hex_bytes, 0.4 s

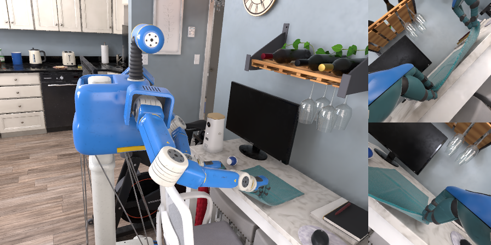R 376 675 984, 33 91 25, 80 -41 45, 0, tips 15 41 125, 22 50 126, 4 50 125. L 242 731 1194, 56 81 17, -78 59 -22, 0, tips 15 -40 126, 21 -55 127, 4 -53 126. Base. Camera 1654, 2 35 94, 100 -6 0

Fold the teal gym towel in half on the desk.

800800800800800800FFF8008008008008008008008008007E66CB73878782081FFFF8237397947EC8857B17FC8587D3800800800
